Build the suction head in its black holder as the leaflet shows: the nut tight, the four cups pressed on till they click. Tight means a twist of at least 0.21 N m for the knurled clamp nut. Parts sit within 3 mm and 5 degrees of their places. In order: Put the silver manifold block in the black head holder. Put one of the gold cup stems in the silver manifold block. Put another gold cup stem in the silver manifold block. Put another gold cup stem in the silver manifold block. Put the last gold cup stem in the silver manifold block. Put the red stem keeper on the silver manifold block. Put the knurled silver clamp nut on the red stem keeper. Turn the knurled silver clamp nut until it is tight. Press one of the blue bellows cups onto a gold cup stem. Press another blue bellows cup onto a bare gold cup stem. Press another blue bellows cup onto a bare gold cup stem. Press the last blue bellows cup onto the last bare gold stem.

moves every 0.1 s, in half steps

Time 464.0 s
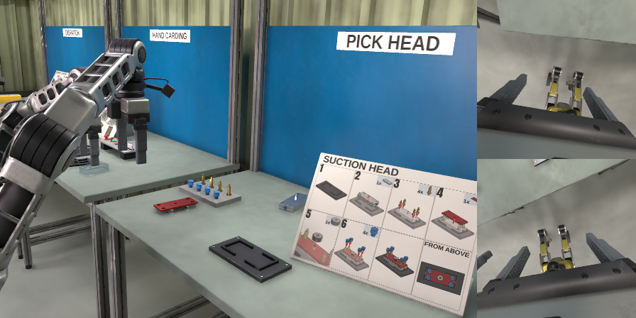C516 R443564474500600500554500416110e424543414 L400583530500600500554500416110e341562556

hold
R500498500 L500498500
R500490500e500490500 L500490500e500490500
R500480500e500480500 L500480500e500480500
R500472500e501470498 L500472500e500470500
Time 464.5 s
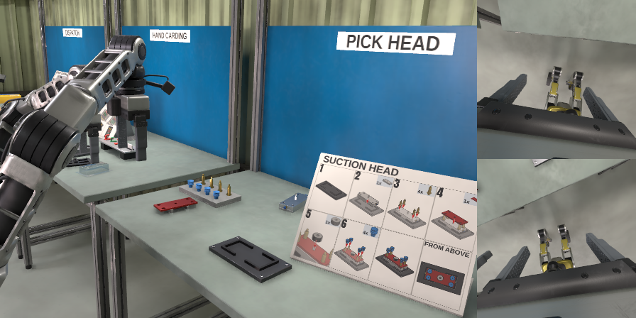C516 R443562474500600500554500416110e424541414 L400582531500600500554500416110e341560556

R500464500e501462498 L500464500e500464500
R500456500e499458502 L500456500e500456500
R500448500e497456505 L500448500e502454496
R500446500e492454507 L500446500e502454496
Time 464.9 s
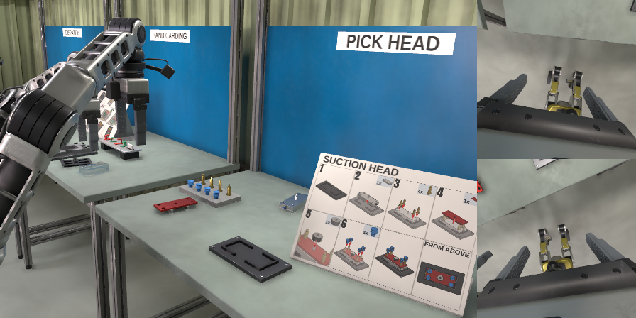C516 R443552474500600500554500416110e424533414 L400572531500600500554500416110e341551555

R500454500e496454503 L500452500e501456498
R500458500e500458500 L500460500e500458500
R500458500e500458500 L500460500e500458500
R500456500e497456501 L500458500e500458500
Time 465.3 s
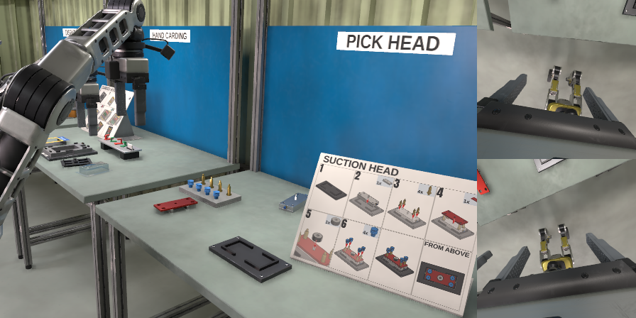C516 R443543474500600500554500416110e423523415 L400562531500600500554500416110e341541555

R500460500e503458499 L500458500e500458500
R500458500e501458498 L500458500e500458500
R500456500e497456501 L500456500e500458500
R500458500e500458500 L500458500e500458500
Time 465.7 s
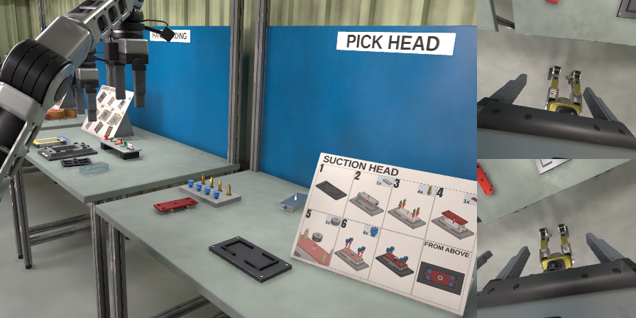C516 R443533474500600500554500416110e423514415 L400553531500600500554500416110e341532555

R500462500e505460498 L500462500e500460500
R502460501e501458498 L500460500e500458500
R500456500e497456501 L500456500e500456500
R498458499e501458498 L500458500e500458500
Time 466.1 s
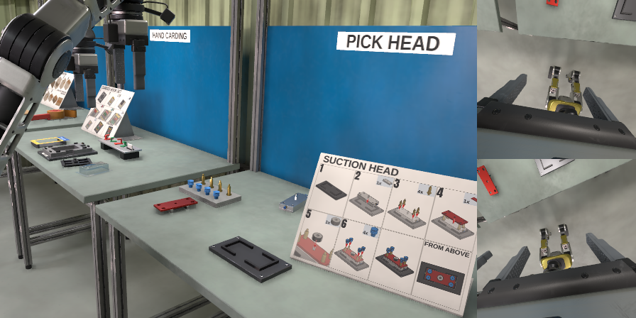C516 R443524474500600500554500416110e423505415 L400544531500600500554500416110e341523555

R500458500e503460499 L500460500e500458500
R502456501e497456501 L500456500e500458500
R500458500e499456502 L500456500e500458500
R498458499e498458499 L500458500e500458500
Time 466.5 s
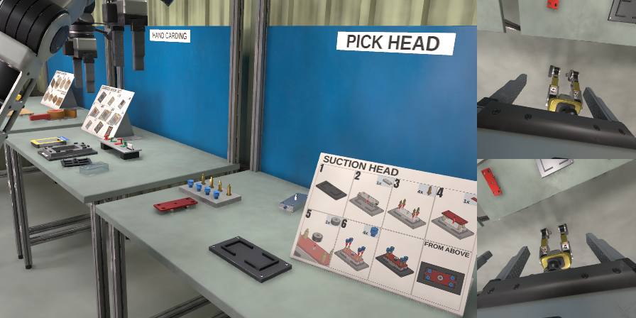C516 R443515474500600500554500416110e423496415 L400534531500600500554500416110e341514555

R500460500e504460497 L500462500e500460500
R500458500e500458500 L500458500e500458500
R500460500e503460499 L500460500e500458500
R500460500e503460499 L500460500e500458500
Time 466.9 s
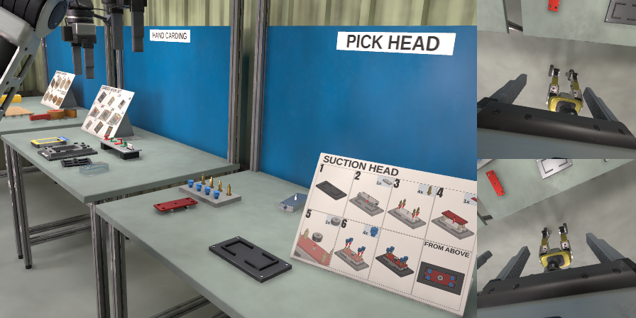C516 R443506474500600500554500416110e423487415 L400526531500600500554500416110e341505555

R500466500e506460496 L500466500e499460502
R500474500e505462494 L500472500e498466504
R500482500e503476495 L500482500e498478504
Re501490498
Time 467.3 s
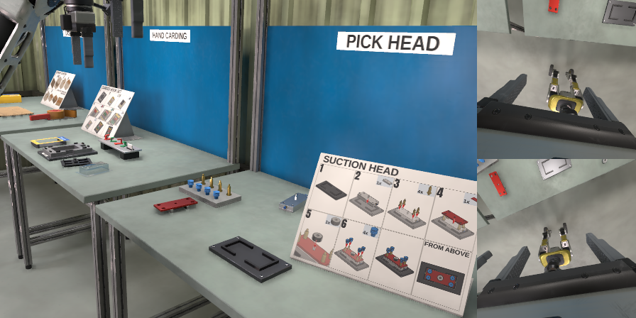C516 R443501474500600500554500416110e424480414 L400520530500600500554500416110e341498556

hold
hold
hold
hold
R506516487
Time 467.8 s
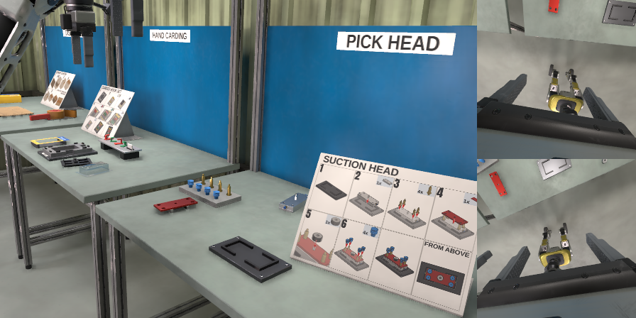C516 R443500474500600500554500416110e424480414 L400520531500600500554500416110e341498556

R515534474
R526554457
R531568446e527518426
R533576441e526522424
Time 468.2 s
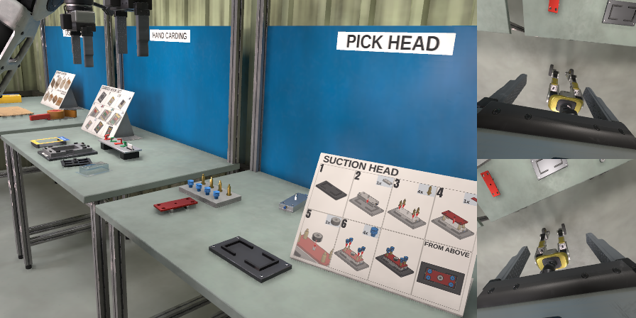C516 R447511466500600500554500416110e429482401 L400520530500600500554500416110e341498556

R533576441e524528427
R533576441e529536432
R533576441e537550433
R533576441e535556437
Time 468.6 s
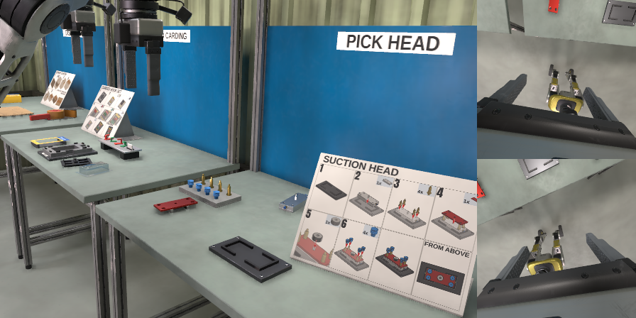C516 R454528453500600500554500416110e436490386 L400520531500600500554500416110e341498556

R535576442e525554441
R533576442
R531572446e522560446
R524558456e518552460
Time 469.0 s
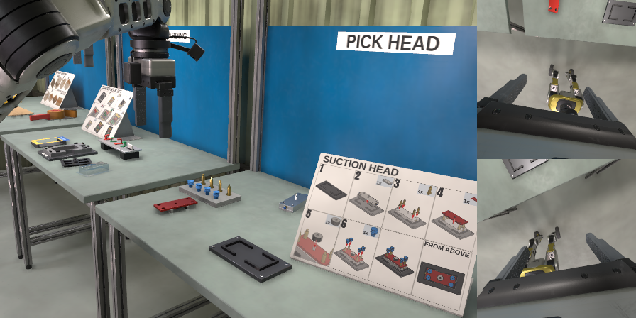C516 R461544441500600500554500416110e441503373 L400519530500600500554500416110e341498556

R518540469e509534473
R510518485
hold
R500500500
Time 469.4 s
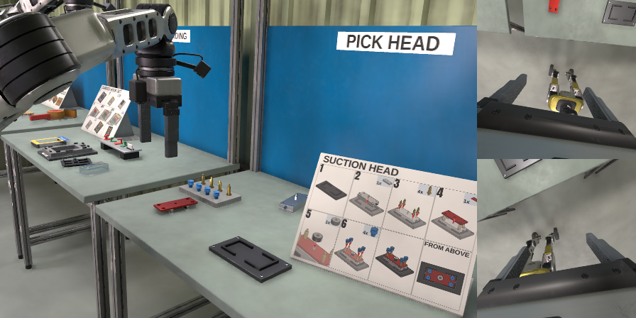C516 R464550437500600500554500416110e442507370 L400520531500600500554500416110e341498556

hold
B501500499
B509500489
B524499472
R504502500 L506502501 B540498455
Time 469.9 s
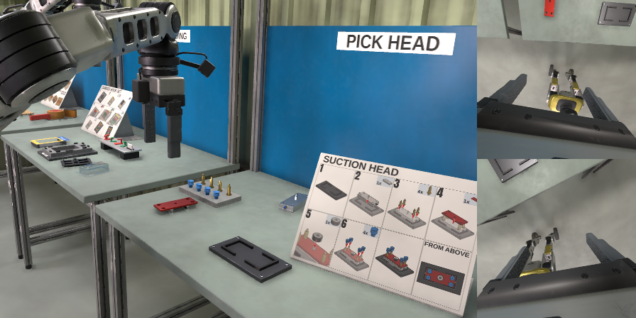C516 R468549434500600500549500413110e442507368 L409519531501600500549500413110e349498558

B550498444
L509502499 B553498440
B548498445
B537498457
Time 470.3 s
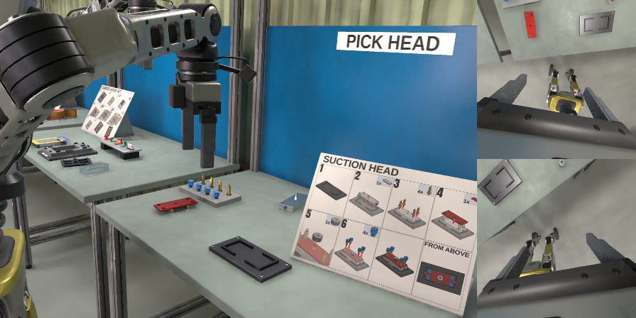C516 R484550424500600500534500406110e447508363 L443520529500600500534500406110e387498566

L496498499 B520499476
B509499491
R493496503 L489498502 B512500495
B526500491
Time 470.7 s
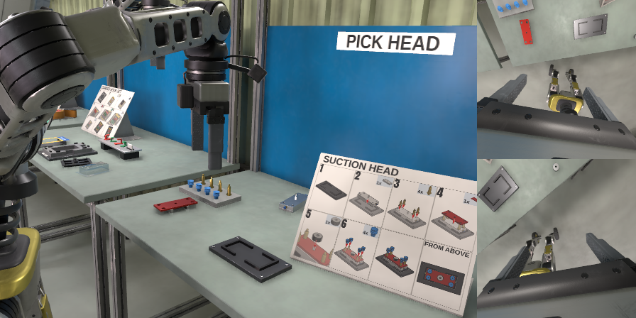C516 R488549421501600500530500405110e449507362 L449519528501600500531500405110e399498567

B541500485
B553499480
B560499477
R498500498 B562499476
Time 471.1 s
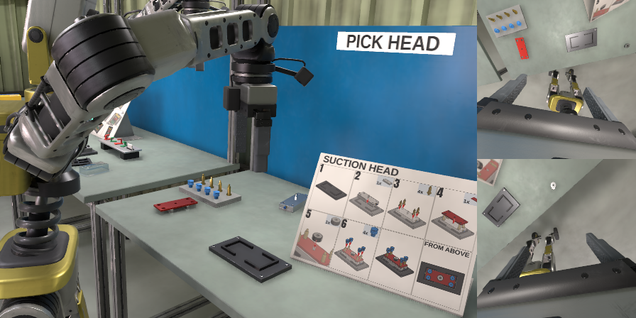C516 R508549421500600500525500403110e464507364 L476520530500600500525500403110e424498572

B560499477
B554499480
B544499483
B531499488
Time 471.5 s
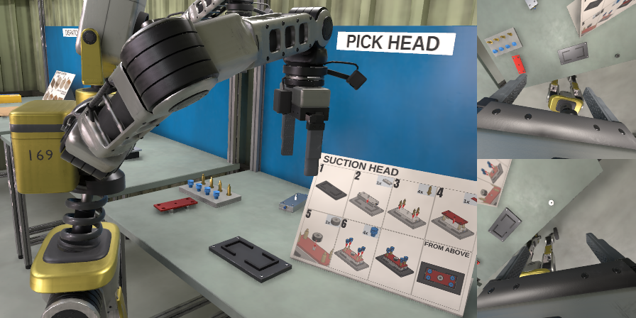C516 R527550420500600500519500402110e480508365 L502520531500600500519500402110e454498575

B517500493
hold
hold
hold
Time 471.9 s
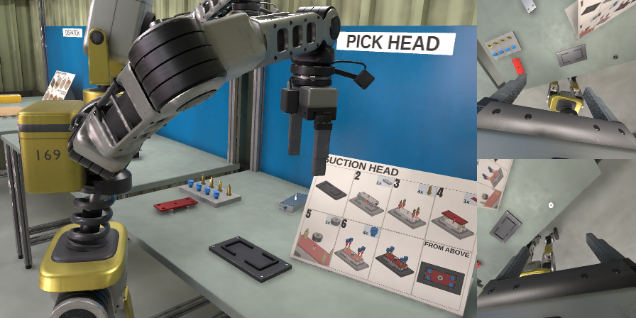C516 R529550420500600500518500402110e483508365 L504520530500600500519500402110e459498576

R502500500
hold
hold
hold
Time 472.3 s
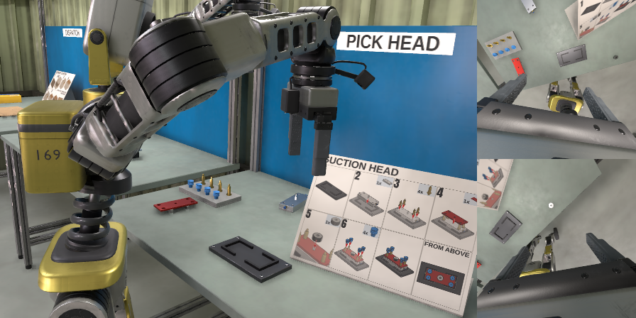C516 R529550420500600500518500402110e483507365 L504520530500600500519500402110e459498576

L509518513500496498500e491502509
L520538526500492494500e481504517
L531560540503488492500e472506524
L538574551503484490500e476518528
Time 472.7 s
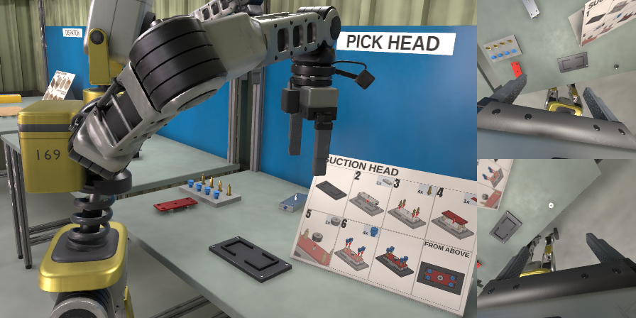C516 R529549420500600500518500402110e483507365 L509529537504600502525500403110e456499579

L542580557503482488500
L544582559503482488500
L544582557505482488500
L542584557505482488466
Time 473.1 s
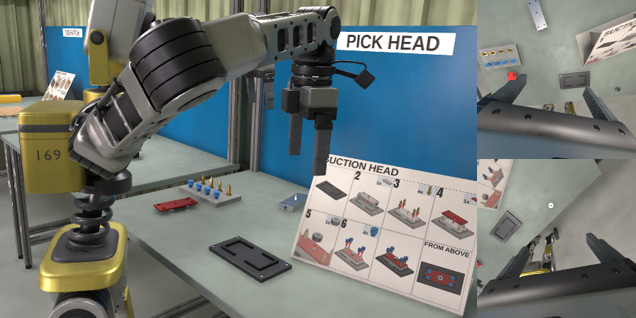C516 R529549420500600500518500402110e483508366 L518547549512599505538500408110e454507586

L542582557505484488500e494534524
L542582557505484488500e497530518
L542582557507482488500
L542582557507482488500
